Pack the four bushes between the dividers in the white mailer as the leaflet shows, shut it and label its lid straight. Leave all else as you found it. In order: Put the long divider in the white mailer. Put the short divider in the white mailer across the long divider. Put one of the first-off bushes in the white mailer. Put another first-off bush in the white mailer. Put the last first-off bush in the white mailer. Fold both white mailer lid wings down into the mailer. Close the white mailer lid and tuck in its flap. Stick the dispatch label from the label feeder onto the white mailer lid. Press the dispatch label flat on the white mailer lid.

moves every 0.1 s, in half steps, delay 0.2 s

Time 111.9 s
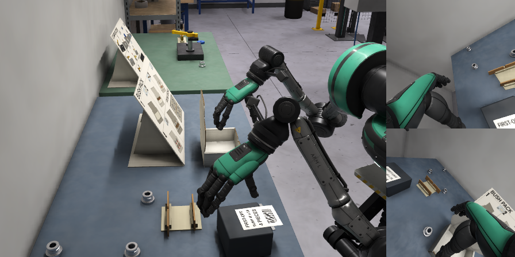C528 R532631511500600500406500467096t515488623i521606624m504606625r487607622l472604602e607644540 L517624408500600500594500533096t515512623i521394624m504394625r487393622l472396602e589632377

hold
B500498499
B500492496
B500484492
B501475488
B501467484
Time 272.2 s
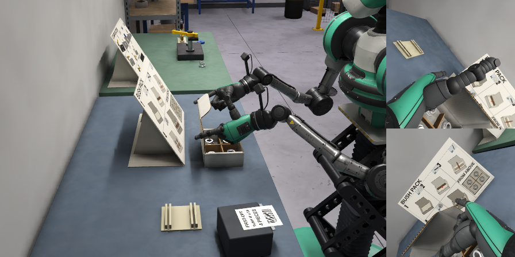C528 R515638559449526418425533557080t515488623i526636606m505529587r490540566l478539560e626659615 L514638524440526576568466565050t623481541i525368609m506464572r491467567l480466562e624648457

Ri500504496m500501497
Ri501505494m500501497
Rm500501497
Ri501503496m500501497 Li500497497
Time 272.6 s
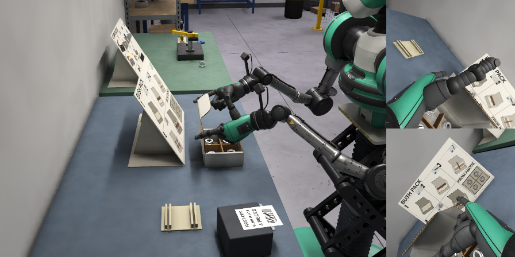C528 R515638559449526418425533557083t515488623i526641600m505531583r490540566l478539560e626659615 L514638524440526576568466565050t623481541i525368609m506464572r491467567l480466562e624648457

Ri500503496m500501497
Rm500501497
Ri500503496m500501497
Rm500501497 Li500497497
Rm500502497
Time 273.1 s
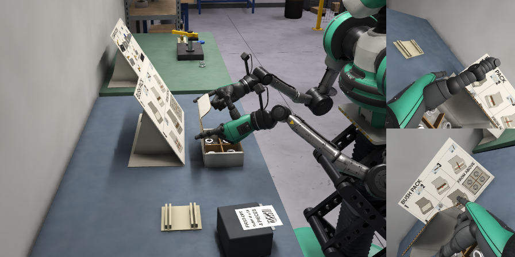C528 R515638559449526418425533557085t515488623i527642599m506533577r490540566l478539560e626659615 L514638524440526576568466565050t623481541i525368609m506464572r491467567l480466562e624648457

Ri500503496
Rm500502498
Ri500503496m500501498 Li501497497
Rm500501498
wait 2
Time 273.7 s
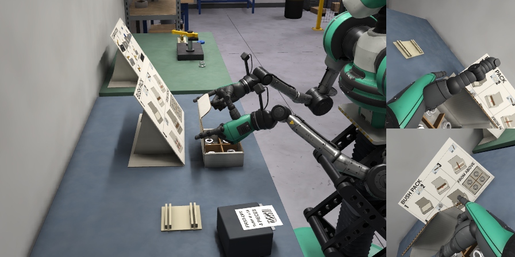C528 R515638559449526418425533557088t515488623i527645595m505535573r490540566l478539560e626659615 L514638524440526576568466565049t623481541i525369610m506464572r491467567l480466562e624648457

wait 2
R506498498496492498500
R512494496493484498500 L501500502
R515492496492478496500 L501500504
R516494495489476496500 L501500507
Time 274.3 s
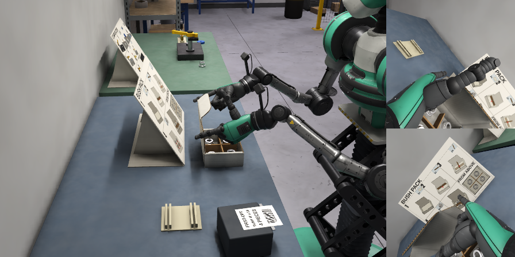C528 R515638559450525417424534555088t515488623i527646594m505536572r490540566l478539560e626659616 L514638524440526576568466565049t623481541i526369610m506464572r491467567l480466562e624648457

R516494497489478496500
R514496499490480498500 L501500504
R510496497 L503500503
L505500503i500497497
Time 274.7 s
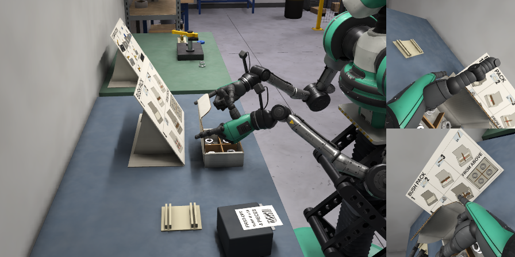C528 R519636558465520409418540541088t515488623i527646594m505536572r490540566l478539560e626657623 L514639525440526576568466565049t623481541i526369609m506464572r491467567l480466562e624648457

R505498496500498500500 L508500504
R506498495 L511500504i499497497
R508498494i501502498 L512500506
R509498495i501503496 L513498507
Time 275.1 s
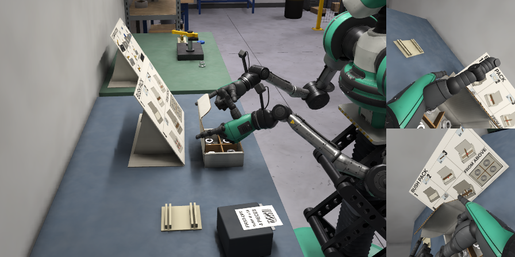C528 R521636557470518406416541535088t515488623i527646594m505536572r490540566l478539560e626657625 L515639526440526576568466565050t623481541i526368609m506464572r491467567l480466562e625649458

R511498494i502503496 L513498507500500500500i499497497
R509500492i500499501 L515498509i500497497
R509498492 L513498510
R509496492 L512498511i501497497e502500499
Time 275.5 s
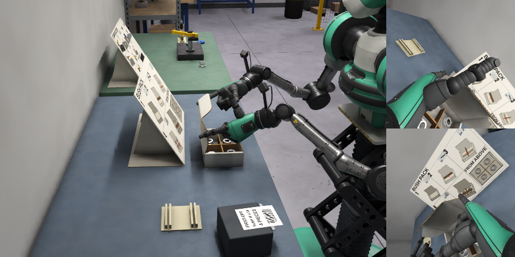C528 R523636556470518406416541535090t515488623i528649590m505536572r490540566l478539560e627657625 L518638526440526575568467566050t623481541i525367608m506464572r491467567l480466562e626650458

R511496491i500502497 L512498511i502497497
R510498490 L509498508i502497497
R507498492i501503496 L505498506i502497497
R503498495i502503496 Li501497497
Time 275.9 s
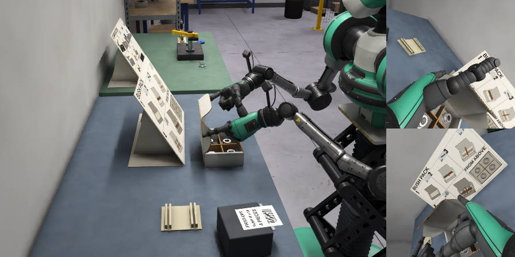C528 R524635555469518407416541535088t515488623i526646594m505536572r490540566l478539560e628658624 L520638528440526575568467566051t623481541i526365606m506464572r491467567l480466562e627650458

hold
Ri503501499 Li500497497
Ri502499501 Li499497497
Ri501497504 Li499497497
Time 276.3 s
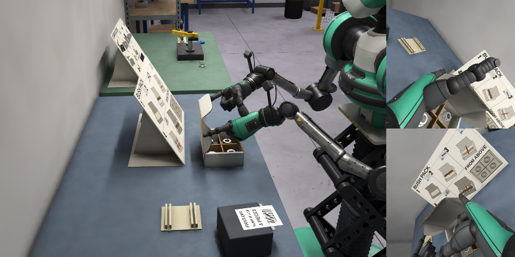C528 R525635554470518406416541535090t515488623i528650588m505536572r490540566l478539560e628658623 L521638529440526575568466566053t623481541i527362603m506464572r491467567l480466562e627650458

Ri499493509 Li499497497
Ri497493509 Li499497497
Ri496493509
Ri496494507 Li501498497
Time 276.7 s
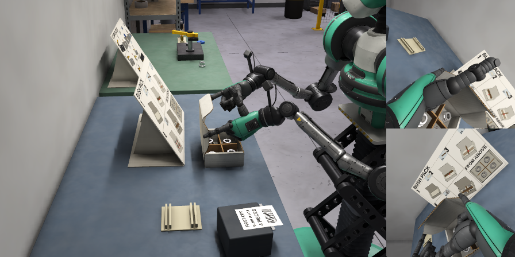C528 R525635554470518406416541535088t515488623i528646593m505536572r490540566l478539560e628658623 L521638529440526576568467566055t623481541i526358599m506464572r491467567l480466562e627650458

Ri497494506 Li501498497
Ri499496505 Li501499499
Ri501499502 Li500501501
Ri503502499
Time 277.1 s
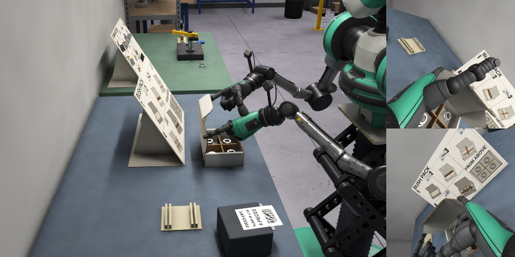C528 R525635554470518406416541535085t515488623i525640600m505536572r490540566l478539560e628658623 L521638529440526575568467566056t623481541i526355595m506464572r491467567l480466562e627650458

Ri505504495 Li501500500
Ri505503496 Li501501501
R500500500500500500500i503503496 Li501502502
Ri501503496 L501498502i500501501
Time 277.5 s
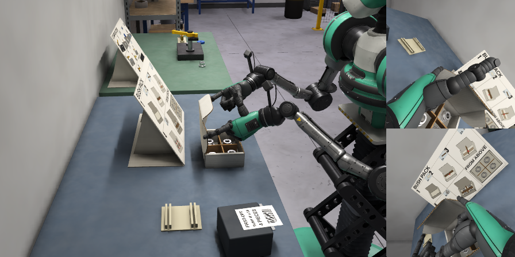C528 R525635554470518406416541535087t515488623i528643597m505536572r490540566l478539560e628658623 L521638529440526575568467566056t623481541i527355595m506464572r491467567l480466562e627650458

R499500498500502500500i498503496 L503498503i500503503
R497500497500504500500i495503496 L502498506i499503504
R496498495500506500500i493503495 L503498507i499505505
R496498495500508500500i493503495 L505498509i499505506
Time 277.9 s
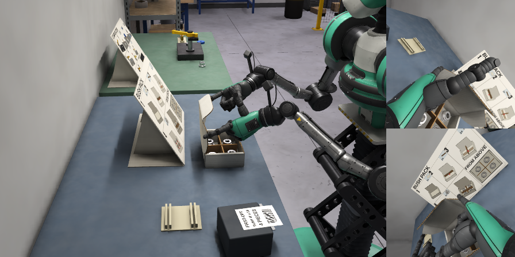C528 R525635554469518407416541536089t515488623i529647593m505536572r490540566l478539560e628658622 L521638529440526575568467566056t623481541i527356596m506464572r491467567l480466562e627650459

R496498495500510500500i496502496 L506498511
R495502494500510500500i501502496 L506498513i501504504
R494502492500510500500i507502497 L506498513i502503503
R494502492500510500500i508501498 L506500513i502502502
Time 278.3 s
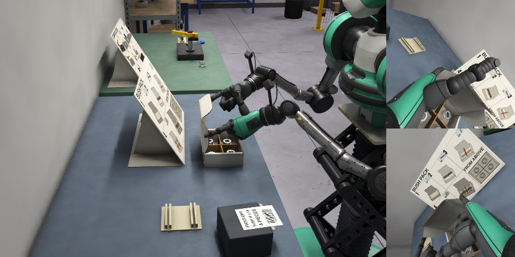C528 R524635553463518409418540541090t515488623i522649589m505536572r490540566l478539560e629659618 L522638530439526575567467566055t623481541i526357598m506464572r491467567l480466562e627651460

R494500492499510498500i508500499e497502484 L507500512i502501501
R495498494500508500500i507495506 L507498512i501500500
R498498494500506500500i503493509e494498499 L506498511i499500500
R499498496500504500500i498493509 L503498507i498500501
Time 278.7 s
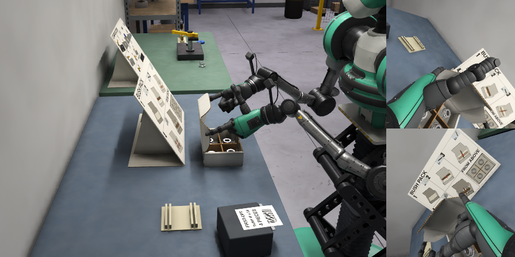C528 R522636552457518411421541546091t515488623i530651586m505536572r490540566l478539560e629660615 L523638532439526575567467566055t623481541i528357597m506464572r491467567l480466562e627651461

R497498497i493494508 L504498505i497502503
Ri491496505 Li497505505
R499500496500500500500i492498504 Li498502503
Ri492497504 Li499502502
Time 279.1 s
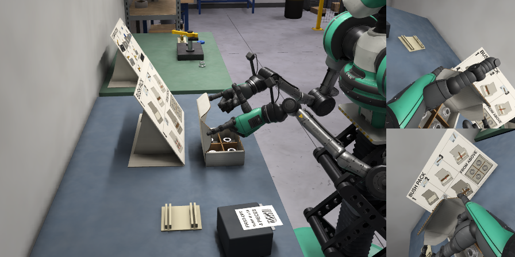C528 R522635551454519413423541549088t515488623i529645593m505536572r490540566l478539560e628660615 L524637534439526575567467566057t623481541i526354595m506464572r491467567l480466562e627652462

R500500497i496497504 Li501503504
Ri500495506 Li503499498
Ri505495506 Li504498497
Ri507495506 Li504498497
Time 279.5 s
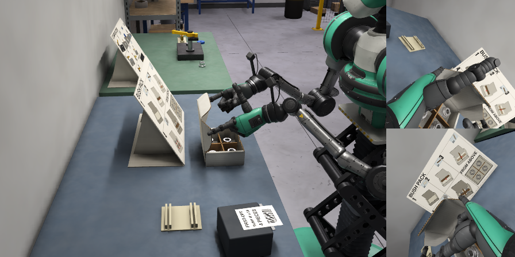C528 R522635551453519414423540550087t515488623i522644596m505536572r490540566l478539560e628660614 L524637534439526575567467566056t623481541i526355596m506464572r491467567l480466562e627652462

Ri508496504 Li503498497
Ri508498501 Li501498497
Ri505500499 Li499498497
Ri500503496 Li497498496
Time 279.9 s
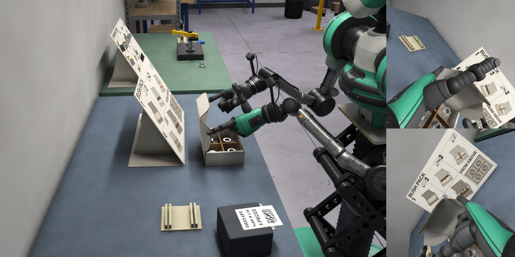C528 R521635551454519413424541550086t515488623i529641600m505536572r490540566l478539560e628660614 L524638534440526575567466566057t623481541i529353592m506464572r491467567l480466562e627652462

Ri494504495 Li496498496
Ri492503497 Li496498497
Ri492499502 Li497498497
Ri492497504 Li499499498
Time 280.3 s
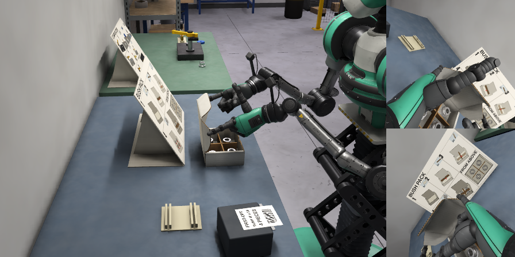C528 R521635551454518413423541550088t515488623i528646593m505536572r490540566l478539560e628660614 L524637534440526575568467566058t623481541i526351590m506464572r491467567l480466562e627652462

Ri495497505 Li502502503
Ri500496506 Li503504506
Ri505494507 Li502505508
Ri508495505
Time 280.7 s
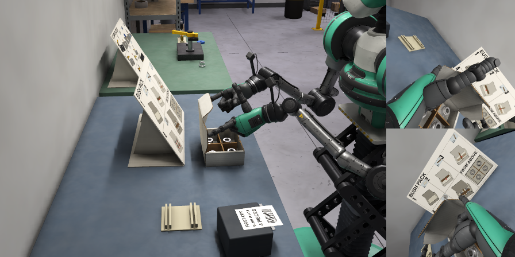C528 R522635551454519413423541550088t515488623i522645595m505536572r490540566l478539560e628660614 L524637534440526575568467566059t623481541i525350588m506464572r491467567l480466562e627652462

Ri508503496 Li501502503
Ri508503496 Li501499498
Ri504503496 Li502498497
Ri499503496 Li502498497
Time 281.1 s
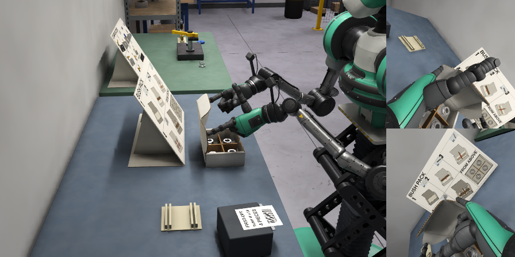C528 R521635551454519413423541550087t515488623i530643598m505536572r490540566l478539560e628660614 L524638534439526575567467566057t623481541i527354593m506464572r491467567l480466562e627652462

Ri493503496 Li502498497
Ri492503496 Li500498497
Ri492502497 Li499500500
Ri493498502 Li499501502
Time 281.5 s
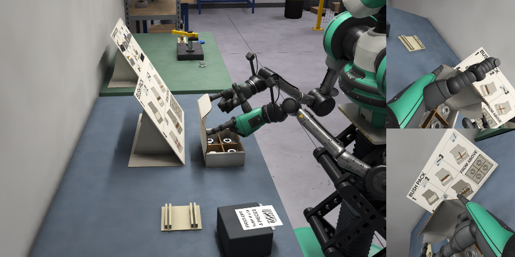C528 R521635551454518413423541549089t515488623i528647592m505536572r490540566l478539560e628660614 L524638534440526575568467566058t623481541i529352591m506464572r491467567l480466562e627652462

Ri497495506 Li499502503
Ri502493509 Li499502503
Ri507492509 Li499501501
Ri507493508 Li499500500
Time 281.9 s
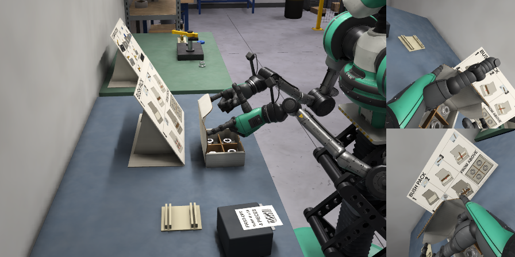C528 R521635551454519413423541550088t515488623i522646593m505536572r490540566l478539560e628660614 L524637534440526575568467566058t623481541i527352592m506464572r491467567l480466562e627652462

Ri507493507 Li500499498
Ri506498503 Li501498497
Ri503502498 Li501499498
Ri497507492
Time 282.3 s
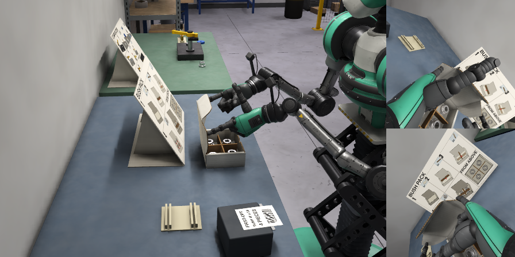C528 R521635551454519413423541549085t515488623i529639601m505536572r490540566l478539560e628660614 L524638534440526575568467566057t623481541i527354594m506464572r491467567l480466562e627652462

Ri492504496
Ri492504496
Ri492503495
Ri495503496
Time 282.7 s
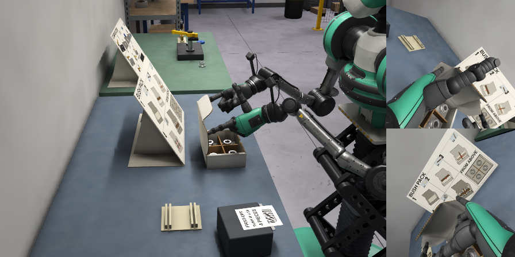C528 R522635551454519413423541549087t515488623i528643598m505536572r490540566l478539560e628660614 L524638534440526575568467566056t623481541i527355595m506464572r491467567l480466562e627652462

Ri499503496 L502498499
R500500503i505503496 L508498494500502500500
R499500506i506502498 L514496486503504500500
R499500506i504500500 L516496482503504500500
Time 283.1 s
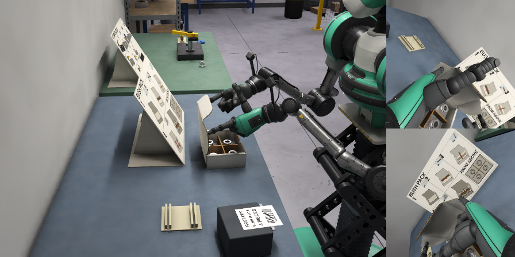C528 R522635551454519413423541549088t515488623i521646594m505536572r490540566l478539560e628660614 L524637534440526575568467566056t623481541i527355596m506464572r491467567l480466562e627652462

R499498506 L515494477503504500500
R499498506i500498503 L511494473504506499500
R499500506500498500500 L508492468504508499500e514476453
R499502506500494500500 L505496465507510499500
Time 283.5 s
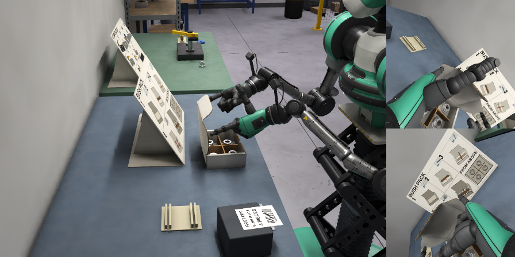C528 R521635552454519413423541549089t515488623i527647593m505536572r490540566l478539560e628660615 L527637531442525577569466563056t623481541i527355596m506464572r491467567l480466562e630651457

R498502507501492502500i501500500 L497498464507512499500
R498500507501492502500i501501499 L483500473507514499500
R498500507501490502500 L469498481506512501500
R496502508503486500500 L468502490504508499500
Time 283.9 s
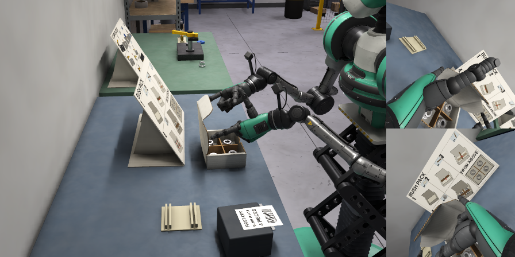C528 R521635553457519412421540547088t515488623i527645595m505536572r490540566l478539560e628659618 L528636524447521582573462557056t623481541i527355596m506464572r491467567l480466562e634646448

R496502508503486500500 L473502499504506499500
R496500508503486500500 L481504508
R498500507501488502500 L489504512
hold
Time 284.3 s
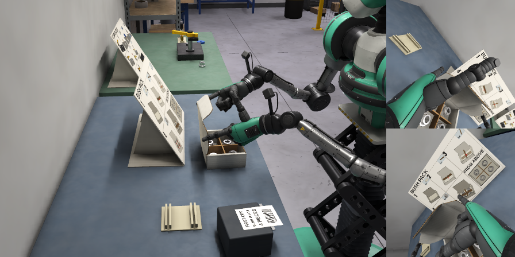C528 R521636554464520409418539541088t515488623i527646594m505536572r490540566l478539560e626657623 L522636522453518586577460550056t623481541i527355596m506464572r491467567l480466562e630642445

L498500501
hold
hold
R497498497 L500500503
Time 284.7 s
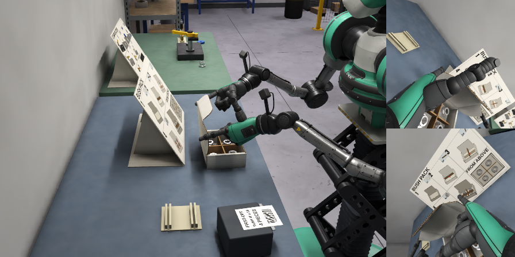C528 R521636555469520407415539536088t515488623i527646594m505536572r490540566l478539560e624656626 L521636523453518587577460550056t623481541i527355596m506464572r491467567l480466562e629643447

R495498494 L501500504
R497500490 L501500507
R501500489 L499498508
R508498491 L499498508
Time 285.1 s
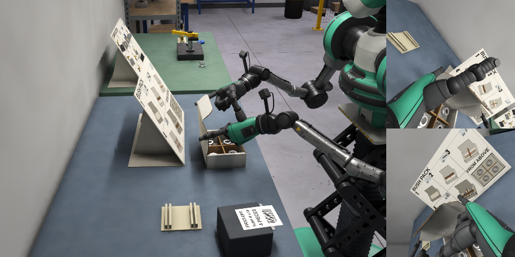C528 R520636555469520407415539536088t515488623i527646594m505536572r490540566l478539560e624656625 L521637523453518587577460550056t623481541i527355596m506464572r491467567l480466562e629643447

R512498493 L501498507
R512500493i500502497 L503500507i500498497
R511498491i500503496 Li500498497
R511498491i499503496 L505500506i500498497
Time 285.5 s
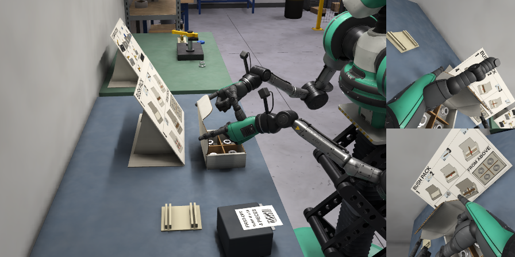C528 R522636552469520407415539537089t515488623i527646593m505536572r490540566l478539560e625657624 L521636525453518586577460550057t623481541i527354594m506464572r491467567l480466562e628644448

R509498492i499503496 L505500506i500498497
R508498494500502500500i499501499 L506498508497502500500i500498497
R506498495i500499502 L509498511i500498497
R505498496i501495507 L510498512i501498497
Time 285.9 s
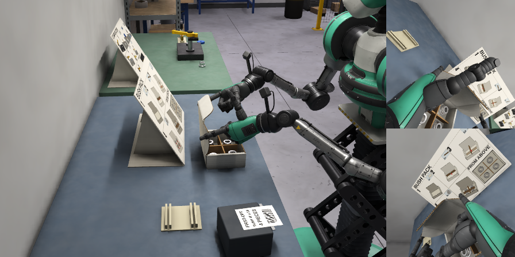C528 R524636551469520407415539537090t515488623i527650588m505536572r490540566l478539560e626657623 L522637526453518586577460550058t623481541i527352592m506464572r491467567l480466562e628644449

R502498496i502494509 L510498515
R502498496i503493509 L508498517i501500500
R502498496i503493509 L508498517i501503505
R503498495500502500500i502494507 L508498519i500505508
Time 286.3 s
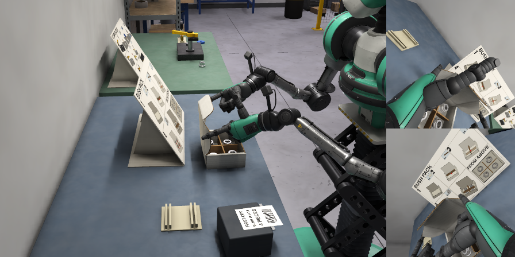C528 R524635550468520407416539538089t515488623i527647593m506536572r490540566l478539560e626658622 L523636528454519586577461550059t623481541i528349587m506464572r491467567l480466562e629645450

R503498495i500496505 L508496519500502500500
R503498495i499501498 L506496521i499505507e491500505
R502500496i497503496 L506496521i499505507
R501500494i497503496e495498504 L506496521i499505507
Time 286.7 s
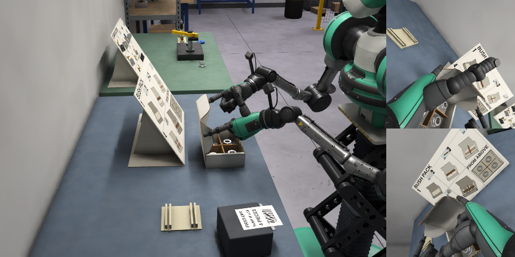C528 R525635549467520408416539539087t515488623i528643598m505536572r490540566l478539560e626658621 L525636531454520586577461550058t623481541i528352591m506464572r491467567l480466562e628646452

R501500494497498500500i497503496 L507496518i499505507
R504500499494490499500i497503496 L508498509503510500500i500502503
R508498507492482499500i499503496 L510498500508520501500i501498498
R510498512489476499500i501503496 L511496491511526501500i502498497
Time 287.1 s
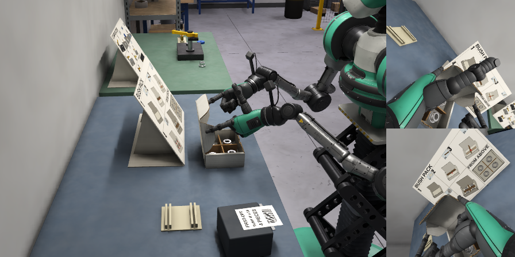C528 R525635548467519407416539538088t515488623i525645595m505536572r490540566l478539560e626658622 L526635535454519587577460550056t623481541i526355596m506464572r491467567l480466562e628647452

R508496514487474497500i503503496 L510496487513528500500i502498497
R507498515489474499500i505502497 L508496488511526501500i502499499
R506496513489476499500i505500499 L507496489511524501500i501502503
R503496510492482499500i504498502 L507498492508518501500i500504506
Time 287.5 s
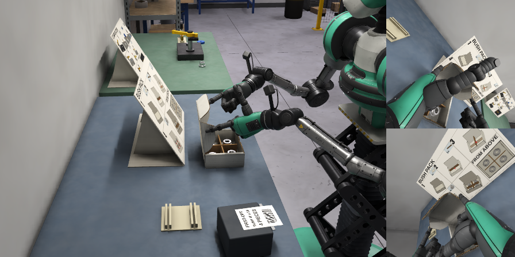C528 R527634550481513403412542523090t515488623i527649589m505536572r490540566l478539560e625655629 L529635533467514594584458535058t623481541i528351590m506464572r491467567l480466562e628642445

R503496507494488499500i500494508 L505498493506512501500i499505507
Ri497494509 L503498497503508500500i498505507
Ri495494509 Li497505507
Ri494493509 Li497505507
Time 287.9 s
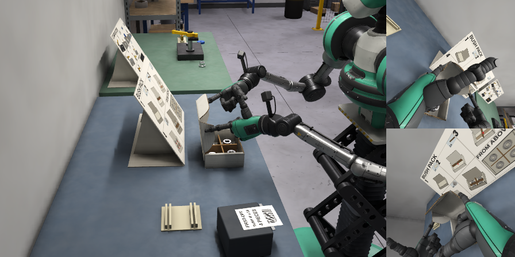C528 R528634553494507400410543509090t515488623i530650588m505536572r490540566l478539560e624652635 L530634531479508597587457522058t623481541i528351590m506464572r491467567l480466562e628634438

Ri494493509 Li498506507
Ri495493509 Li500505507
Ri497493509 Li502505506
Ri500493509 Li504506507
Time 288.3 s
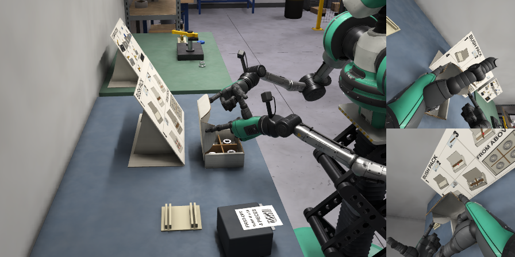C528 R529633553493507400410543509089t515488623i525647592m505536572r490540566l478539560e624652635 L530634531479508598588457522057t623481541i525353592m506464572r491467567l480466562e628634438

Ri502493508 Li505505506
Ri504495506 Li504506507
Ri505498502
Ri505498502 Li502505506
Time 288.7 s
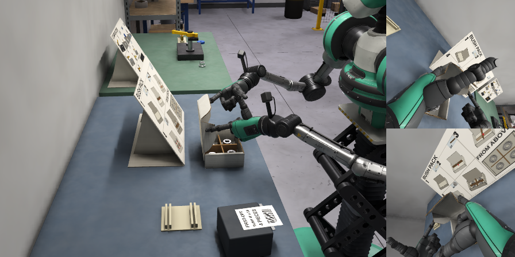C528 R528633553493508401410543510088t515488623i526645595m505536572r490540566l478539560e624652635 L530634531479508598587457522057t623481541i528354594m506464572r491467567l480466562e628634438

Ri504499500 Li500504505
Ri501498502 Li499504504
Ri498496504 Li497502503
Ri495493508 Li497502503
